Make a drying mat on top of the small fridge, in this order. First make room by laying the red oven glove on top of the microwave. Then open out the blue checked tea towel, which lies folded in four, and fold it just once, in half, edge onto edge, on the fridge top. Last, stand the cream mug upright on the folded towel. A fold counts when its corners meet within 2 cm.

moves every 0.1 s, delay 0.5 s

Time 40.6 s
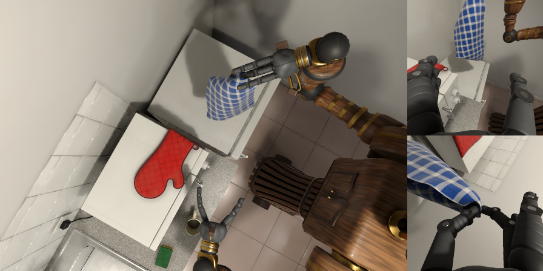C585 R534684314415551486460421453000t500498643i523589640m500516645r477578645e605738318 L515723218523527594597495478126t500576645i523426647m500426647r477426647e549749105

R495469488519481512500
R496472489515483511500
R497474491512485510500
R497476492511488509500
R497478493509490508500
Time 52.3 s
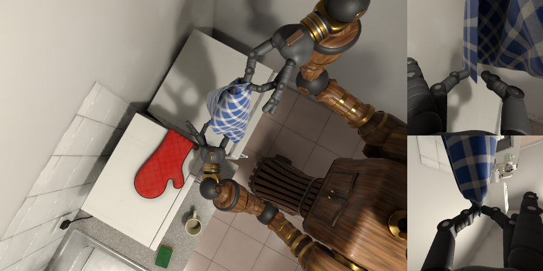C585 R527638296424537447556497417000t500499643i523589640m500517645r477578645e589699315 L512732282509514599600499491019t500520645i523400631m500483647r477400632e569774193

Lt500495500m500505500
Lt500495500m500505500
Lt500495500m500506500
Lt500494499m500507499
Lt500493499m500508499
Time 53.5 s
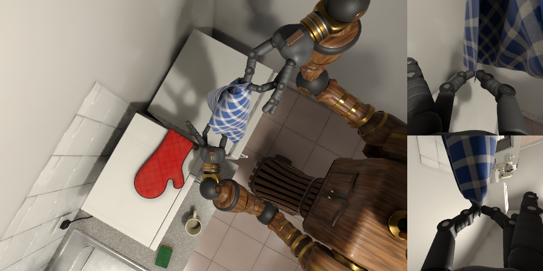C585 R527638296424537447556497417000t500499643i523589640m500517645r477578645e589699315 L512732282509514599600499491000t500510647i523400632m500493649r477401632e569774193

Li500507504r500505503
Li500506503r500504503
R503500504 L500497500500500501500i500506503r500504502
R509500513 L500492500499500502500i500506503r500503502
R515502523 L500487501498501504500i500506503r500501500
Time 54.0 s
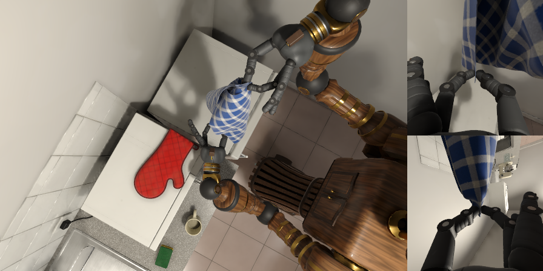C585 R527638296424537447556497417000t500499643i523589640m500517645r477578645e589699315 L512732282509514599600499491000t500509646i523408638m500493648r477408638e569774193

R520505531500501501500 L500482503498502506500r500502501
R522507535 L500479504498502507500i500503501
R522509535501501501500 L500477504497502507500r500503501
R521511534501502501500 L500475503497502507500
R520513533501502501500 L499473502498502508500r500502501
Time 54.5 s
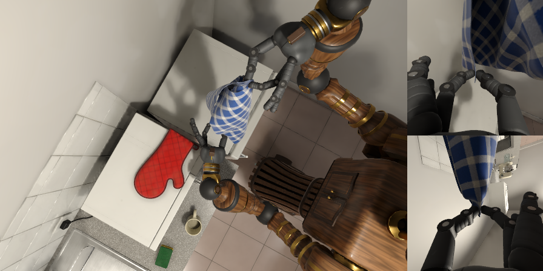C585 R528639299424537447556497417000t500499643i523589640m500517645r477578645e591700317 L512731282509515599600501491000t500509646i523418643m500493648r477415642e568773193

R520514532501502501500 L499472503498502510500r500504502
R519517532501503501500 L500471504497502510500
R519519533500503501500 L500471505497502510500r500503501
R519521532500503501500 L501471505498502510500
R517523530500503501500 L501472504498501511500r500501500
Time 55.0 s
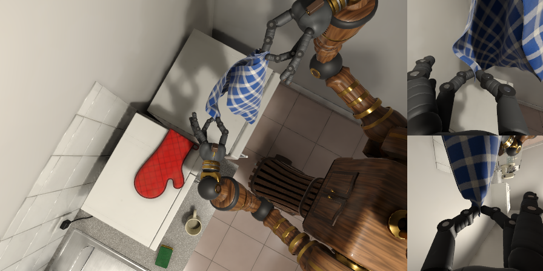C585 R540643317422536450554499416000t500499643i523589640m500517645r477578645e605704330 L512720284510520597598513487000t500510646i523423645m500493648r477418643e561766199

R516525527500503501500 L500472504498501511500
R515528525500504500500 L500471505498501511500
R514531523500504500500 L501470505498501511500
R512533520500504500500 L501468506498501512500
R510536516500505500500 L501466507498502513500
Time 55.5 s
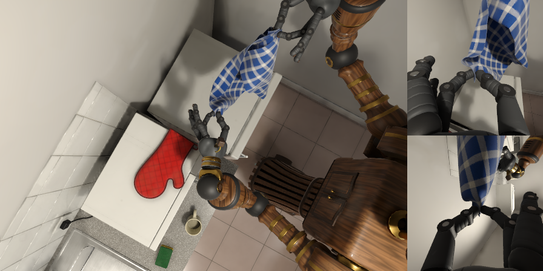C585 R551655337418535455549500413000t500499643i523589640m500517645r477578645e627714342 L511702287509527596593532482000t500509646i523423645m500493648r477422645e552753208

R507538509500505500500 L501464507498502514500
R503540501500505500500 L502463507498502514500
R500541494500505500500 L502464507498501514500
R499540491500505500500 L502465507498501513500t500467477
R499540489500505500500 L502465507498502513500t500471480m500546461
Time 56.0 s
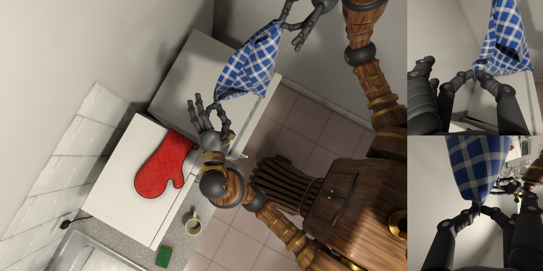C585 R558670350415535460543500410000t500499643i523589640m500517645r477578645e646722346 L511688290505532595584549478000t500509646i523423645m500493648r477422645e548742213

R498540487500504500500 L502466507498502513500
R497538484500504500500 L502467507499502512500
R495536482500505500500 L501466507499501511500
R492533477500505500500 L501467506498501511500
R490529472500504501500 L502470505498502510500
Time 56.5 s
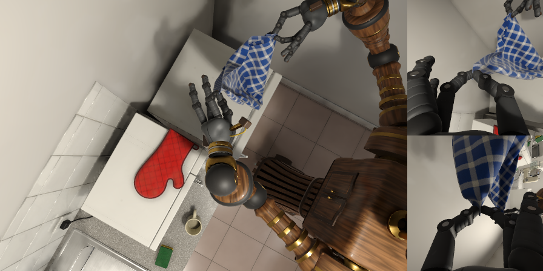C585 R559693350411534469533500406000t500499643i523589640m500517645r477578645e672728345 L512668294500537593568568473000t500504644i523423645m500495648r477422645e544724220

R488524469500503501500 L502474505499502508500
R486520467499503501500 L501477505500501507500
R486515468499503502500 L500481504500501506500
R489510475 L501486502500501504500
R493505484 L501491500
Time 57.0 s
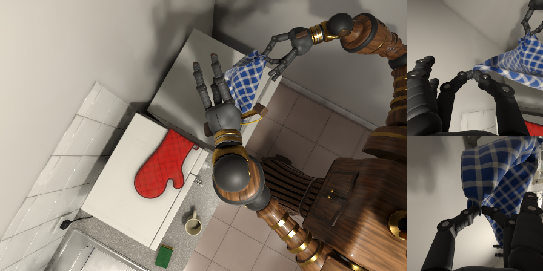C585 R556714341409534477524500403000t500499643i523589640m500517645r477578645e688726342 L512650298494540592549581468000t500504644i523423645m500494648r477422645e542705222

R497501492
hold
hold
hold
hold
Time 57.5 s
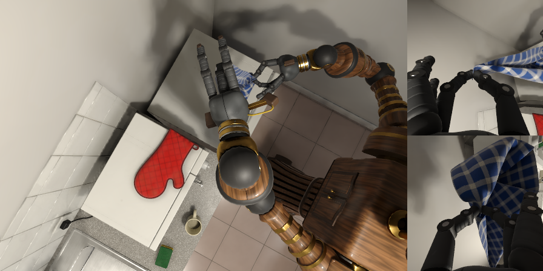C585 R549724324407531482519500402000t500499643i523589640m500517645r477578645e676751332 L513638301492540591538586465000t500504644i523423645m500494648r477422645e542692222

hold
R501500499500501500500
R501500500
hold
L501499500
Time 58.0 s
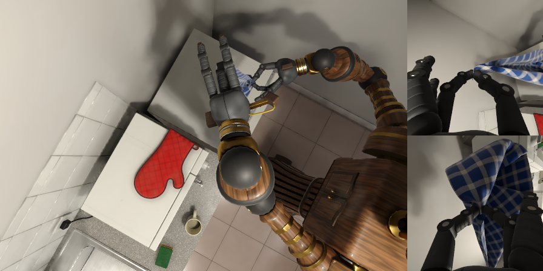C585 R548725323407531481519500402000t500499643i523589640m500517645r477578645e675752331 L513638301492540591538586466000t500504644i523423645m500494648r477422645e542692222

hold
hold
R500499499
hold
hold
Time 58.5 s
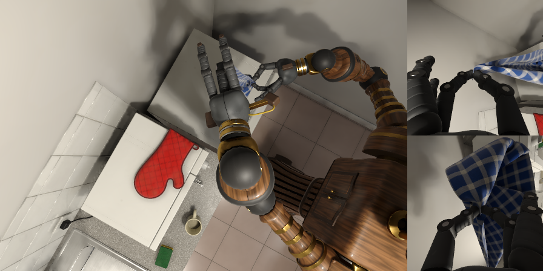C585 R548725323407531482519500402000t500499643i523589640m500517645r477578645e675752331 L513638301492540591538586466000t500504644i523423645m500494648r477422645e542692222

hold
hold
hold
hold
hold
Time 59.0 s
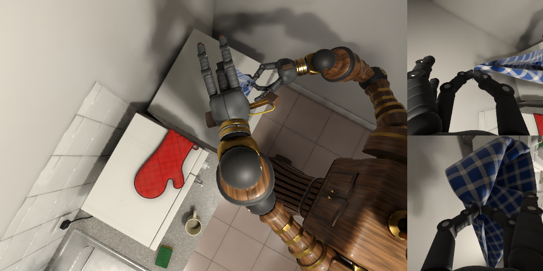C585 R548725323407531482519500402000t500499643i523589640m500517645r477578645e675752331 L513638301492540591538586466000t500504644i523423645m500494648r477422645e542692222

hold
hold
hold
hold
hold
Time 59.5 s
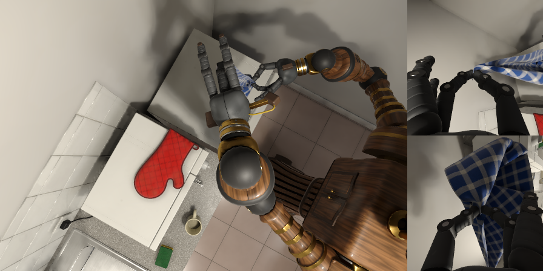C585 R548725323407531482519500402000t500499643i523589640m500517645r477578645e675752331 L513638301492540591538586466000t500504644i523423645m500494648r477422645e542692222

hold
Rt500525483m500459474r500501499
Rt500511492i500504497m500472486r500509495
Rt500488500i500508494m500495498r500514492
Rt500475502i500513489m500509501r500519489
Rt500473502i500513489m500512502r500516489
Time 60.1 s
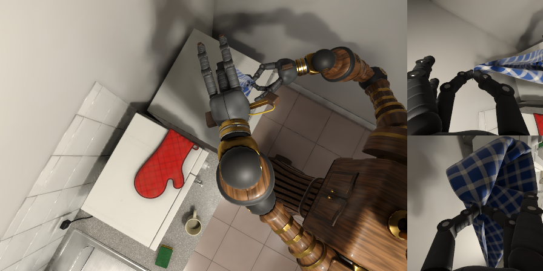C585 R548725323407531482519500402000t500499643i523589640m500517645r477578645e675752331 L513638301492540591538586466000t500504644i523423645m500494648r477422645e542692222

Rt500477501m500513502r500512491
Rt500489500i500508493m500506501
Rt500497500
Rt500501500i500504496
Ri500503497r500504496
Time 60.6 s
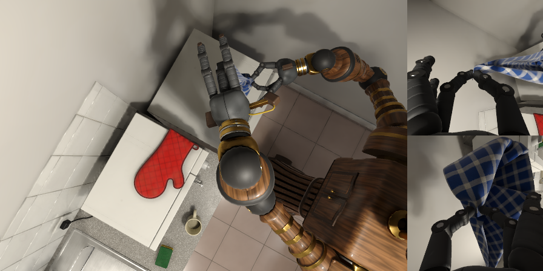C585 R548725323407531482519500402014t500486644i523595636m500517645r477593637e675752331 L513638301492540591538586466000t500504644i523423645m500494648r477422645e542692222

hold
Ri500504496
Rr500503498
hold
Rr500504497
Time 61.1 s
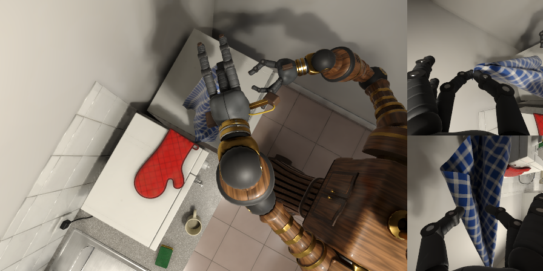C585 R548725323407531482519500402037t500471645i523601631m500527647r477600632e675752331 L513638301492540591538586466000t500504644i523423645m500494648r477422645e542692222

R501500500r500502498
R505502500500504500500 L497500501
R510504500499508499500 L494500503
R512504499497509499500r500502498 L493500504
R510504499495509499500 L492500504
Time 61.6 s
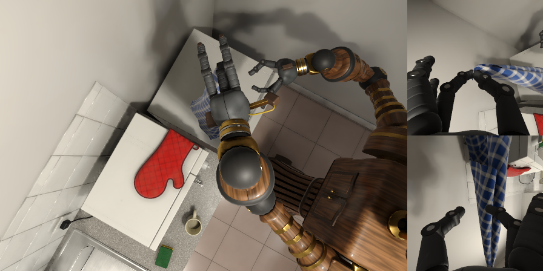C585 R548725323407531482519500402037t500472645i523600631m500527647r477602630e675752331 L513638301492540591538586466000t500504644i523423645m500494648r477422645e542692222

R507505499491509499500 L492500503
R503506499485510499500 L491501503
R501506500476513499500 L491501504
R501507500467515499500 L491501504
R502507499460516500500 L493500504
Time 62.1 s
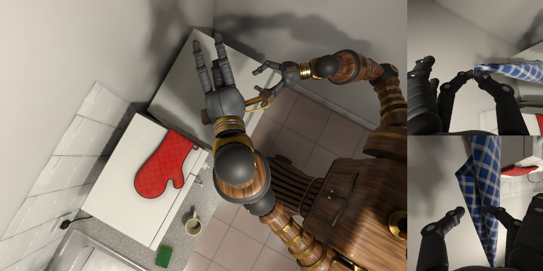C585 R553727323406532493505495400037t500472645i523600631m500527647r477601631e684746333 L510638303492540591538586465000t500504644i523423645m500494648r477422645e542691221

R502506499457517500500 L494500504
R502505499455518501500 L494500503
R501505499454518502500 L494500503
R501506499454517502500 L493500503
R501506499455516502500 L492501504
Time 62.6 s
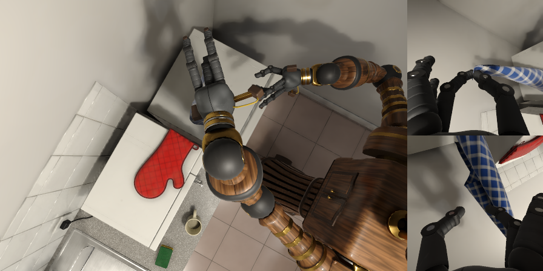C585 R553730323405532500484453413037t500472645i523600631m500527647r477601631e686748332 L505639305492540591538586465000t500504644i523423645m500494648r477422645e541689220

R501505499455516502500 L492500504
R501504499455516503500 L492500504
R501504499456516503500 L494500503
R501504499457516504500 L497500501
R501504499457516504500
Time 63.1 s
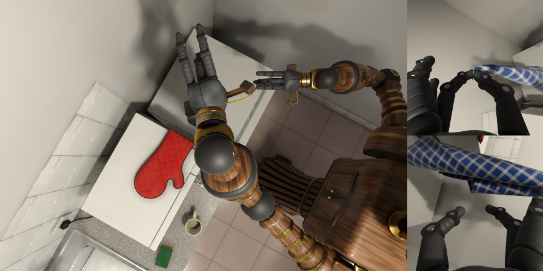C585 R554734323405531505469406487037t500472645i523600631m500527647r477601631e687751329 L501639307492540591538586465000t500504644i523423645m500494648r477422645e540686219

R500504499456515504500
R500503499455515505500
R501503499455515505500
R501502498462512505500
R500501499480506503500
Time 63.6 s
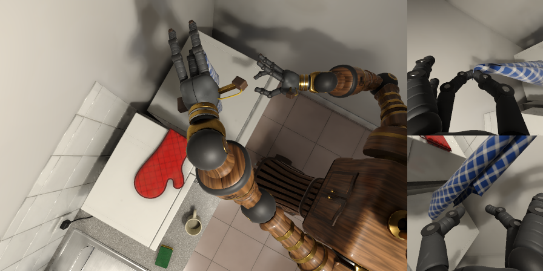C585 R554736323405530508484430570037t500472645i523600631m500527647r477601631e687755326 L498640309492540591538586465000t500504644i523423645m500494648r477422645e540683218

hold
hold
hold
hold
hold
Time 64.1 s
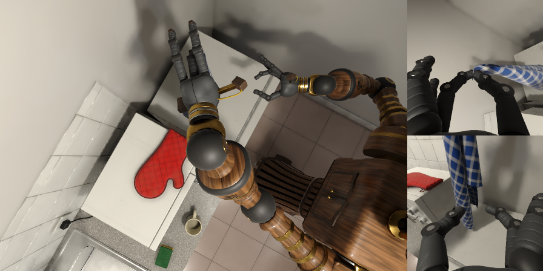C585 R554738322404527510510499599037t500472645i523600631m500527647r477601631e688758323 L498640309492540591538586466000t500504644i523423645m500494648r477422645e540684218

hold
hold
hold
hold
hold
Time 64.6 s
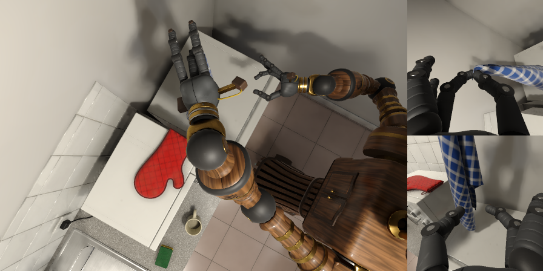C585 R554738322404527510510500599037t500472645i523600631m500527647r477601631e687759322 L498640309492540591538586466000t500504644i523423645m500494648r477422645e540684218

hold
hold
hold
hold
hold
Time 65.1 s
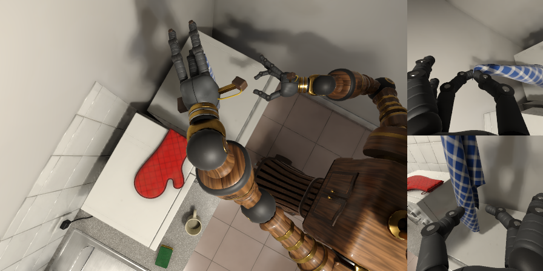C585 R554738322404527510510500599037t500472645i523600631m500527647r477601631e688759322 L498640309492540591538586466000t500504644i523423645m500494648r477422645e540684218

hold
hold
hold
hold
hold
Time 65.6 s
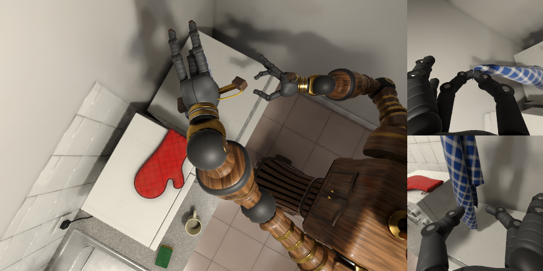C585 R554738322404527510510500599037t500472645i523600631m500527647r477601631e688759322 L498640309492540591538586466000t500504644i523423645m500494648r477422645e540684218

hold
hold
hold
hold
hold
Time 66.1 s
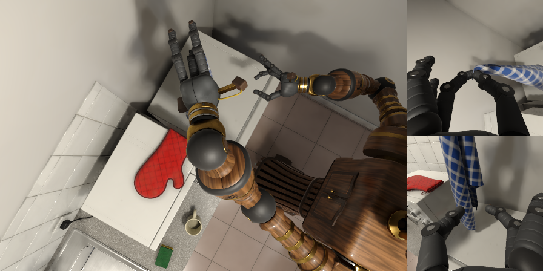C585 R554738322404527510510500599037t500472645i523600631m500527647r477601631e688759322 L498640309492540591538586466000t500504644i523423645m500494648r477422645e540684218

hold
hold
hold
hold
hold
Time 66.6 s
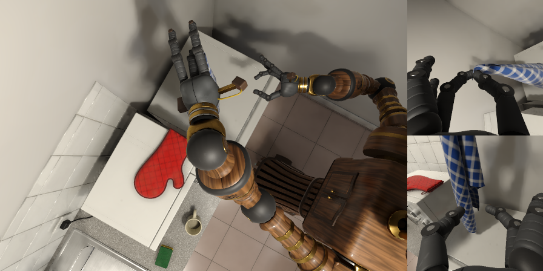C585 R554738322404528510510500599037t500472645i523600631m500527647r477601631e688759322 L498640309492540591538586466000t500504644i523423645m500494648r477422645e540684218

hold
hold
hold
hold
hold
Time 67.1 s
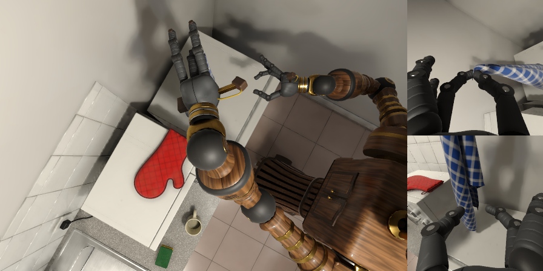C585 R554738322404527510510500599037t500472645i523600631m500527647r477601631e688759322 L498640309492540591538586466000t500504644i523423645m500494648r477422645e540684218

hold
hold
hold
hold
hold
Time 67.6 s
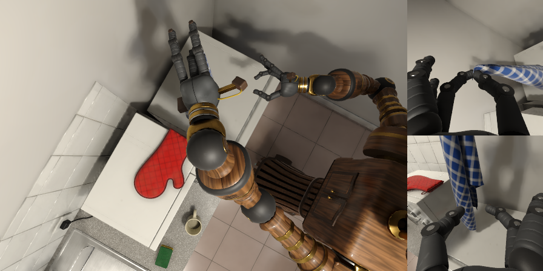C585 R554738322404527510510500599037t500472645i523600631m500527647r477601631e688759322 L498640309492540591538586466000t500504644i523423645m500494648r477422645e540684218

hold
hold
hold
hold
hold
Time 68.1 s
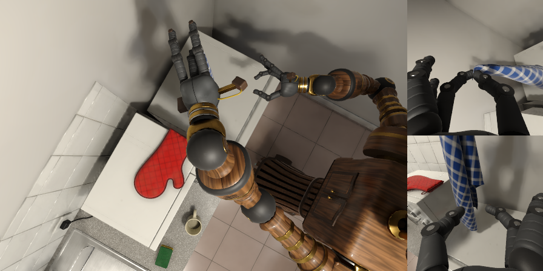C585 R554738322404527510510500599037t500472645i523600631m500527647r477601631e688759322 L498640309492540591538586466000t500504644i523423645m500494648r477422645e540684218

hold
hold
hold
hold
hold
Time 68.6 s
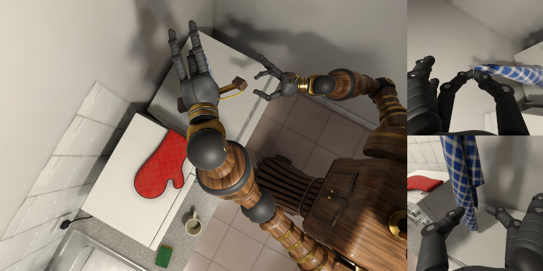C585 R554738322404527510510500599037t500472645i523600631m500527647r477601631e688759322 L498640309492540591538586466000t500504644i523423645m500494648r477422645e540684218

hold
hold
hold
hold
hold
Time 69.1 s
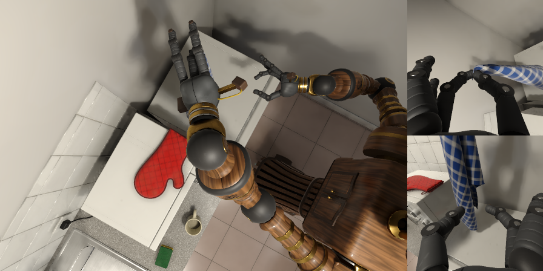C585 R554738322404527510510500599037t500472645i523600631m500527647r477601631e688759322 L498640309492540591538586466000t500504644i523423645m500494648r477422645e540684218

hold
hold
hold
hold
hold
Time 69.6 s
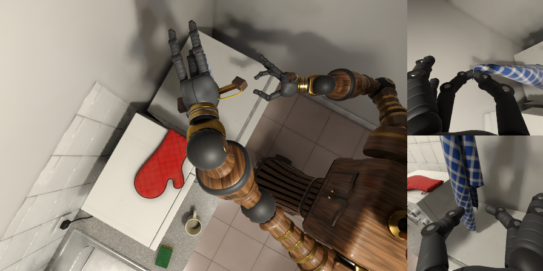C585 R554738322404527510510500599037t500472645i523600631m500527647r477601631e688759322 L498640309492540591538586466000t500504644i523423645m500494648r477422645e540684218

hold
hold
hold
R500499501i500502498m500499500r500502498
R495497510505502504500t500502500m500496499
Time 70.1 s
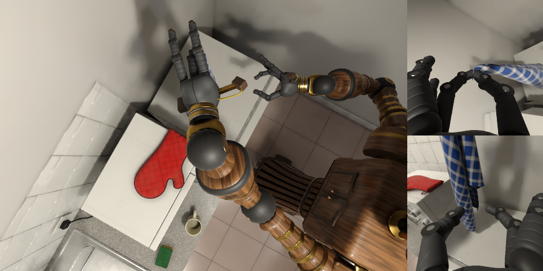C585 R554738322404527510510500599037t500472645i523600631m500527647r477601631e688759322 L498640309492540591538586466000t500504644i523423645m500494648r477422645e540684218

R489496520510504508500t500512497i500500499m500481494r500499500
R484497530515506511500t500502500i500503497m500497500r500502498
R481498538520508513500t500513496i500502499m500483494r500500499
R480503538524510513500t500499501i500505496m500506503r500504496
R480508534525511512500
R480513527525511510500r500504496
R481517521526511509500
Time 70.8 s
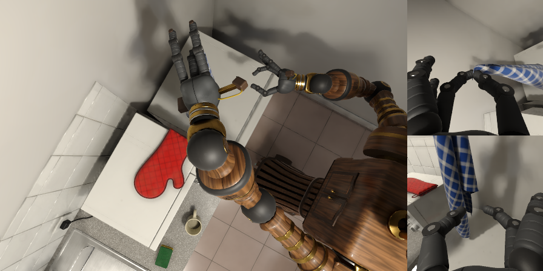C585 R551737329403518516514490598023t500476644i523598633m500517644r477599632e685762320 L498640309492540591538586466000t500504644i523423645m500494648r477422645e540684218

R483518514524511508500
R486518509521511508500m500501500
R489518506520511507500
R493516505519512505500r500504497
R496514504519512503500
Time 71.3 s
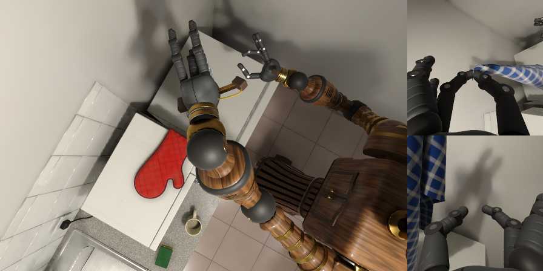C585 R540740348407486535537453580025t500478644i523602630m500520646r477597634e671778303 L498640309492540591538586466000t500504644i523423645m500494648r477422645e540684218

R499513502521513502500
R500512499524514501500r500504496
R501511495525514499500
R502510491526514498500r500504497
R502510487527513498500
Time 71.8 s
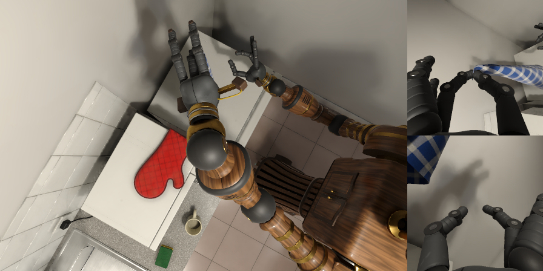C585 R534750353419459542558433546027t500477644i523602630m500522647r477598634e657785288 L498640309492540591538586466000t500504644i523423645m500494648r477422645e540684218

R502510484527511498500
R501511481527510498500
R501511479527509499500
R501510480522507499500
R501508484516505499500
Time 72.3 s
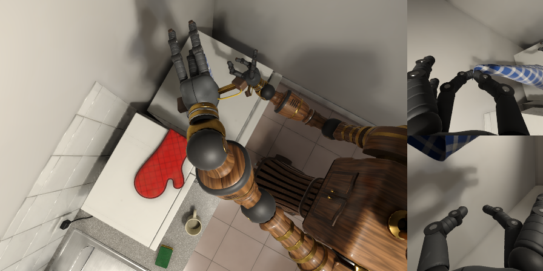C585 R534756350429440538562422494027t500477644i523602630m500522647r477600631e649785284 L498640309492540591538586466000t500504644i523423645m500494648r477422645e540684218

R500504491509502500500
R500500497503500500500
hold
hold
hold
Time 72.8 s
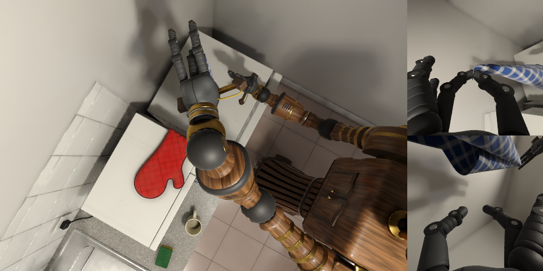C585 R535762339432429519555434449027t500477645i523602630m500522647r477603629e645785283 L498640309492540591538586466000t500504644i523423645m500494648r477422645e540684218

hold
R498499495498497501500
R494498489495493502500
R489496485492490503500
R485494482491488503500
R482490482491489503500
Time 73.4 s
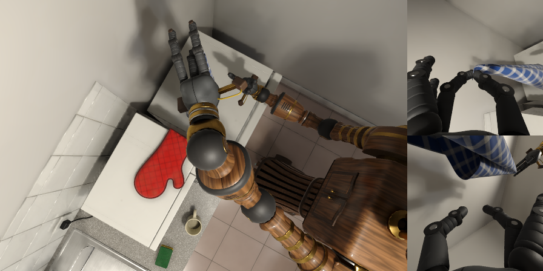C585 R535762338432428516554437445027t500477645i523602630m500522647r477603629e645785283 L498640309492540591538586466000t500504644i523423645m500494648r477422645e540684218

R480488483492490503500
R479485486495492502500
R479483489497495501500
R483485493
R488488497499499500500
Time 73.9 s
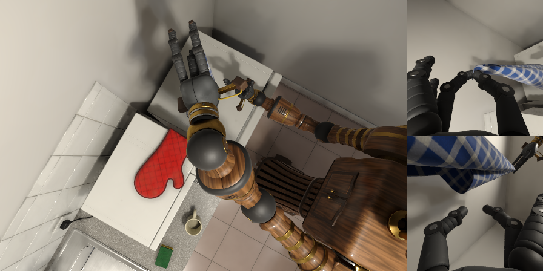C585 R529760331433427514565434463027t500477645i523602630m500522647r477603629e641785280 L498640309492540591538586466000t500504644i523423645m500494648r477422645e540684218

R490489499
R490488500
R492490500
R494493500
R497496500
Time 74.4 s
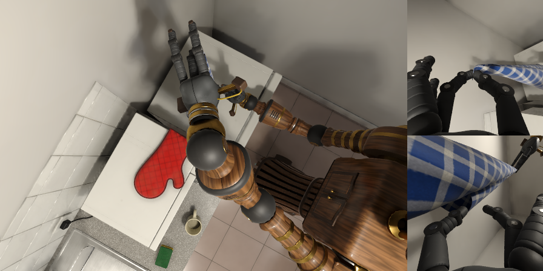C585 R518753325434426513570433475027t500477645i523602630m500522647r477603629e631783276 L498640309492540591538586466000t500504644i523423645m500494648r477422645e540684218

hold
hold
hold
hold
Rt500504500m500495500
